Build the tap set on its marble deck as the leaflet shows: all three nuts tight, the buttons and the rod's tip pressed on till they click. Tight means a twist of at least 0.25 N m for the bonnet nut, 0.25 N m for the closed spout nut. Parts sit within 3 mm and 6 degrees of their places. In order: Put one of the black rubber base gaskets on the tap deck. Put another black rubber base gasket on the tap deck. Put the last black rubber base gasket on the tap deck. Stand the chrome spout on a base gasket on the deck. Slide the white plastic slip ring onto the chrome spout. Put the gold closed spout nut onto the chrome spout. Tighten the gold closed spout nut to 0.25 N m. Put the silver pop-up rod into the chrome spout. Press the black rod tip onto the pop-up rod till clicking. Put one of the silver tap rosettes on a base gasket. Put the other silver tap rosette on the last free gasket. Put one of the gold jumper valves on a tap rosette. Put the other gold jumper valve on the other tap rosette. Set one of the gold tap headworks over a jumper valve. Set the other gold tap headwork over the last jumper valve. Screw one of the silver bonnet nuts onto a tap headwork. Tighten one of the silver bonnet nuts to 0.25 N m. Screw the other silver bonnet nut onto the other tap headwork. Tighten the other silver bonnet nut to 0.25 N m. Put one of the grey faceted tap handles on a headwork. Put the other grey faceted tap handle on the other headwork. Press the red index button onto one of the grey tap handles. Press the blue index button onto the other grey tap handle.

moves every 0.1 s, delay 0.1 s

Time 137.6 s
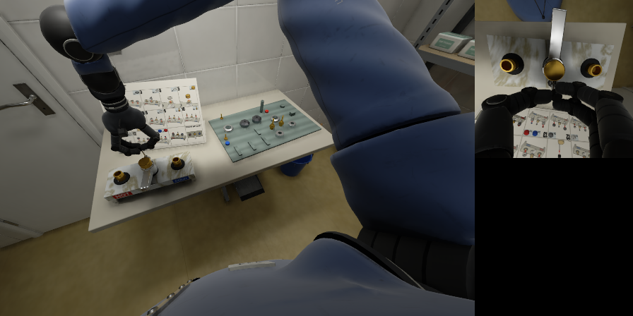C549 R413608355495600498406494467001t500487655i515511658m485509658e520492375

R500497499t500508498i500492498m500493498
R500493498
R500487498m500494497
R500487498
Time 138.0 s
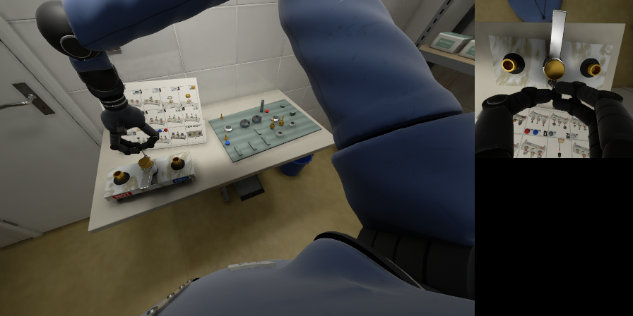C550 R414606354495600498406495467001t500486657i515511660m485509659e520492375

R500491498
Rt500508496i500492496
R499498500m500494497
hold
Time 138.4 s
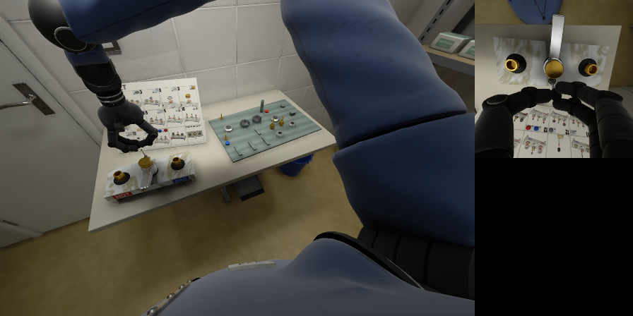C550 R414604354495600498406495467001t500486657i515511660m485509659e521490374

hold
hold
R500501499499500501500
R500504499498500502500
R501505500497500503500
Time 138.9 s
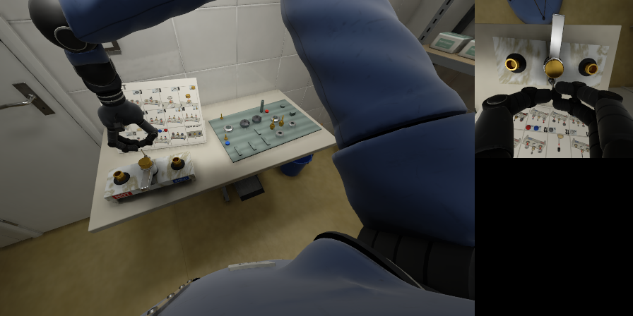C550 R414604354494600498406494467002t500486657i515511660m485509659e522490374

R501505500497500504500
R501505499498500504500
R500506499499500502500
R499505498
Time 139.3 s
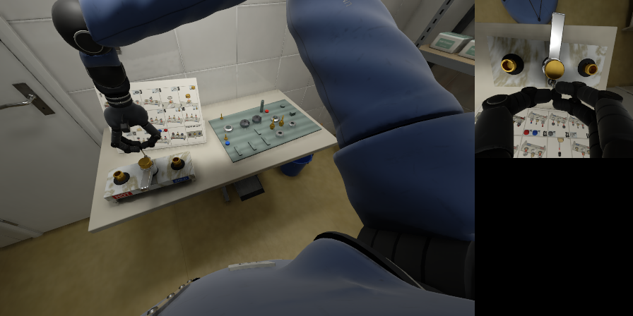C550 R414606354489599494406488467002t500486657i515511660m485509659e527495378

R499506498
R499505498
R500506499e499503501
R500507499
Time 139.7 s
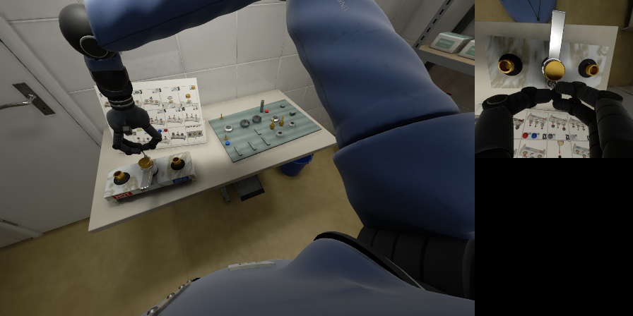C550 R414608354489599494406488467001t500486657i515511660m485509659e527496379

R499507499
R499506499
hold
hold
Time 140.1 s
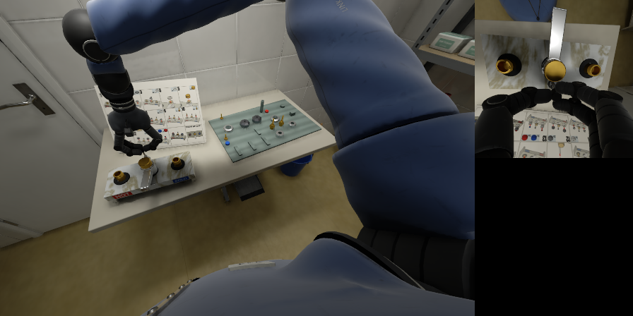C550 R414610355489599494406488467001t500486657i515511659m485509659e526497379

R499499499
hold
hold
hold
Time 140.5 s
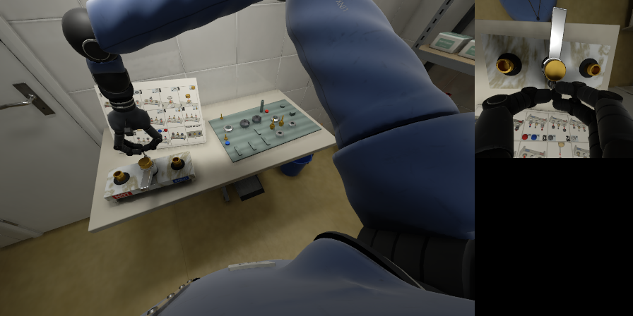C550 R414610355489599494406488467001t500486657i515511659m485509659e526496379

hold
R499499499
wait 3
Rt500505497i500495498m500497498
Rt500501500i500499500m500499500
Rt500499500i500501500m500501500
Rt500498500i500502500m500502500
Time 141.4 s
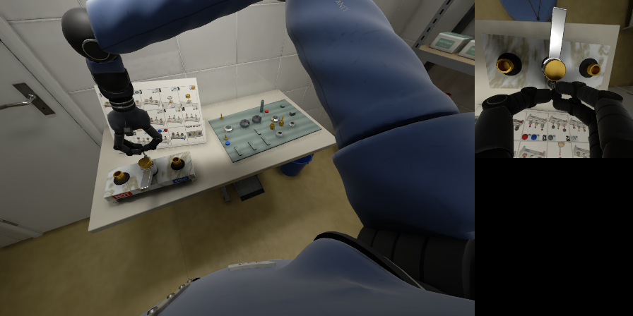C550 R414610355489599494406488467002t500485658i515511660m485509659e526496378

Rt500497500i500503500m500504500
Rt500494501i500506500m500508500
Rt500492500i500509500m500512500
Rt500496501i500509500m500512501
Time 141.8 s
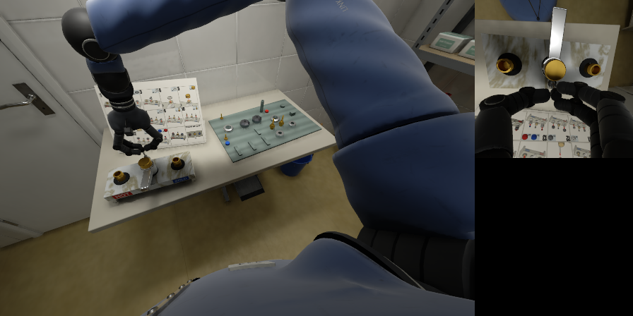C550 R414610355489599494406488467009t500482658i515515660m485512659e526496378

R500499498i500504500m500505500
hold
R500498499i500499500m500498500
R500495498i500499500
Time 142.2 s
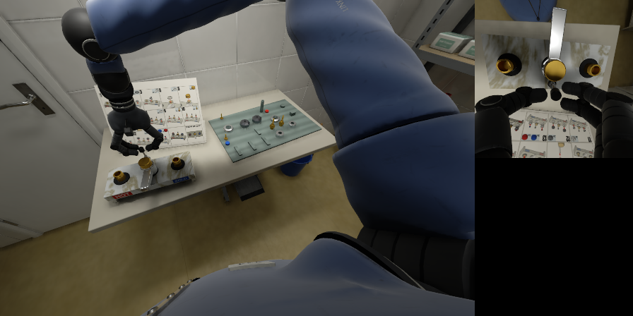C550 R414610355489599494406488467022t500478659i515522660m485522660e526496378

R500491498
R499488498
R502485501
R510482509
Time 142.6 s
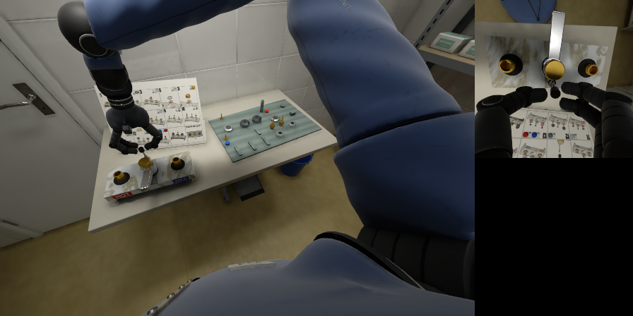C550 R414607354489599494406488467020t500478659i515521660m485521660e527495378

R521482518500499500500t500494500i500506501m500506501
R533491528500497499500t500486501i500514502m500515502e535494503
R542503533501495498500t500485504i500516506m500517506e538498504
R545512535501494498500t500489503i500512505e538503505
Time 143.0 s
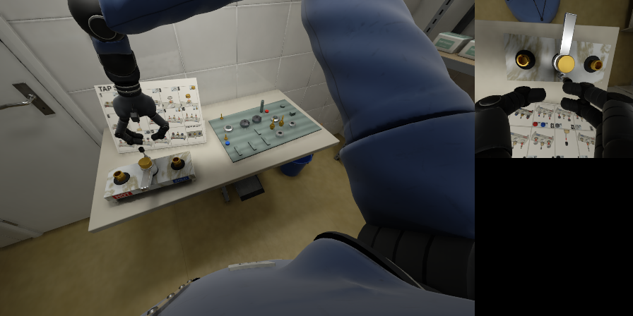C550 R423601362489599494407488466030t500473659i515526661m485526661e537491378

R546517534502492498500m500506503e537506506
R546520534502491497500e534507505
R546521534502490497500e532507504
R546521534502489497500e530506502
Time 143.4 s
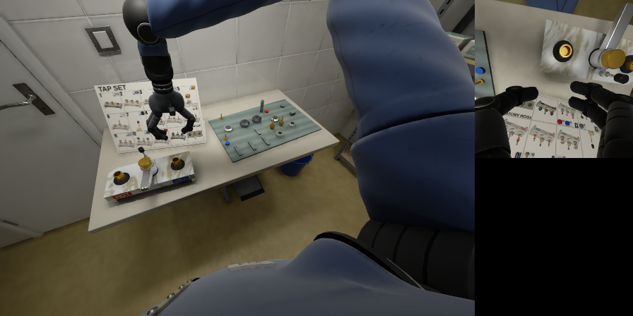C550 R442608376492600494411491455053t500462662i515537665m485538665e553493380

R545520533503489497500
R544521534503489497500
R544521537503489497500t500500501e526508501
R542521539503490498500e524508501
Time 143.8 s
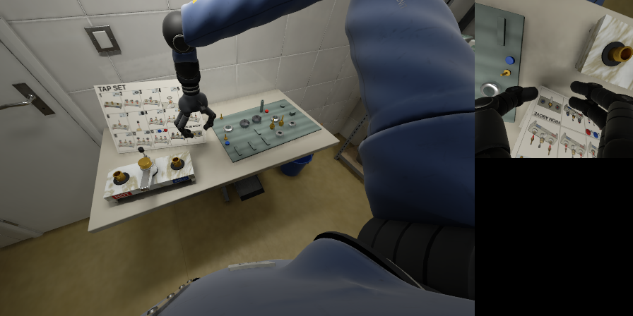C550 R461617391496600496419495441053t500462662i515538665m485538665e565496381

R540520540503491498500t500499501e522509501
R537520541503493498500t500499501e518511502
R535520542502494498500e515514503
R528518538502496499500e511513503
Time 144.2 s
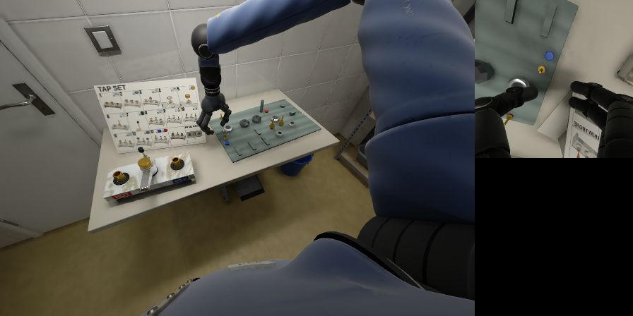C550 R478626408499600499428498431054t500461664i515538665m485538665e575499381

R521517532e506512503
R513514523
R508510515501500499500
R503504505
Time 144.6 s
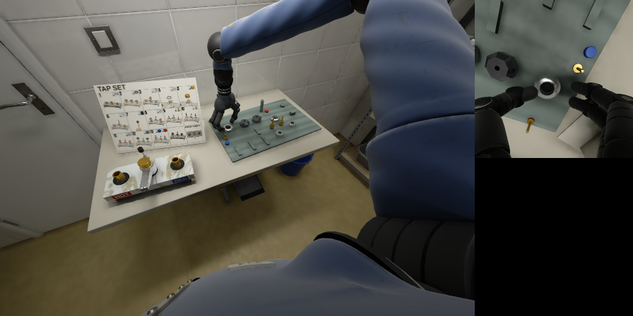C550 R488634422500600499430499428054t500461664i515538665m485538665e578503382

R500500500
R499499498501500500500
R499499499
R500500500
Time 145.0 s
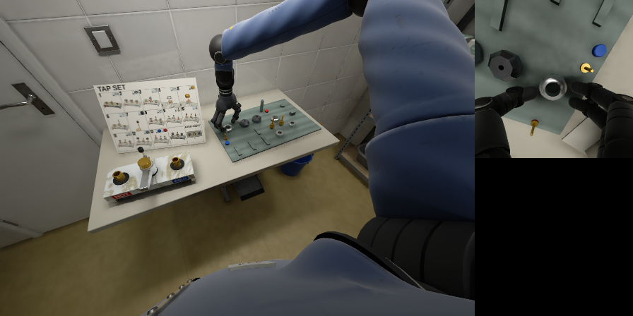C550 R489635424500600500431500428054t500461664i515538665m485538665e578504382

R500505501
R500510501
R500511500501499501500
R500508500
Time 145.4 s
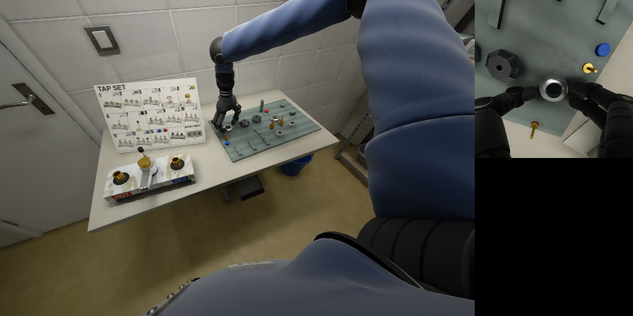C550 R489638425500600500430500428054t500461664i515538665m485538665e578506383

R500504499
R499503499t500504496i500496495m500495495
R499503498t500505495
R499502499t500504495i500496495
